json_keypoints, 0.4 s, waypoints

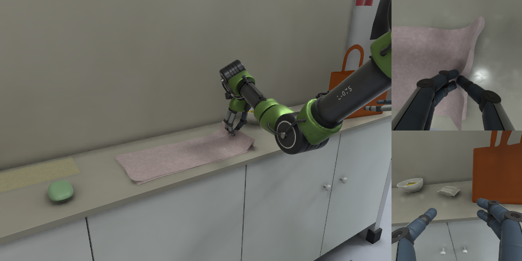R 480 -431 112, 97 0 -24, 0 -100 0, 72, tips 0 -45 145, 12 44 147, -12 44 147. L 712 96 46, 21 11 -97, 0 -99 -11, 0, tips 0 8 147, 12 -5 148, -12 -5 148. Camera -109 766 436, 80 -49 -35, -53 -85 -1
{"right": {"points": [363.1, -430.8, 140.7, 479.6, -384.8, 112.1, 479.7, -476.4, 111.9], "thumb": [0.0, -44.8, 145.1], "index": [11.5, 43.7, 146.6], "middle": [-11.5, 44.2, 146.7]}, "left": {"points": [686.9, 82.8, 162.8, 712.3, 86.2, 45.1, 712.3, 106.1, 47.4], "thumb": [0.0, 7.9, 147.0], "index": [11.5, -5.0, 148.1], "middle": [-11.5, -4.9, 147.7]}}

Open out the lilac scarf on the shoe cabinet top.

{"right": {"points": [363.0, -430.6, 140.8, 479.5, -384.6, 112.3, 479.6, -476.3, 112.1], "thumb": [0.0, -45.0, 145.1], "index": [11.5, 43.5, 146.7], "middle": [-11.5, 43.9, 146.8]}, "left": {"points": [686.9, 99.9, 174.8, 712.3, 95.6, 57.1, 712.3, 115.9, 58.2], "thumb": [0.0, -12.9, 136.1], "index": [11.5, 12.7, 140.1], "middle": [-11.5, 10.4, 139.8]}}
